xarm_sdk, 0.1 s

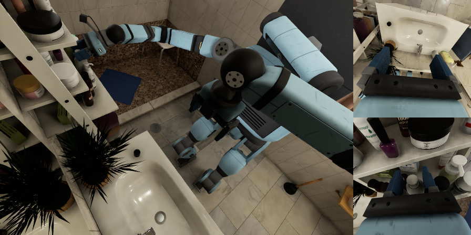R 658 -580 397, 93 -14 -34, -14 -99 0, 44. L 511 -2 541, 0 0 -100, 0 100 0, 94. Camera 794 94 897, -48 -34 -81, -77 61 21
right.set_servo_cartesian([658.4, -580.3, 396.9, 179.7, -70.1, -8.0])
right.set_gripper_position(398)
left.set_servo_cartesian([511.5, -2.2, 541.4, -180.0, 0.0, -180.0])
left.set_gripper_position(850)

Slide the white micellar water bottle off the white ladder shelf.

right.set_servo_cartesian([658.5, -580.2, 396.8, 179.9, -70.1, -8.1])
left.set_servo_cartesian([511.4, -2.4, 541.5, -180.0, 0.0, -180.0])
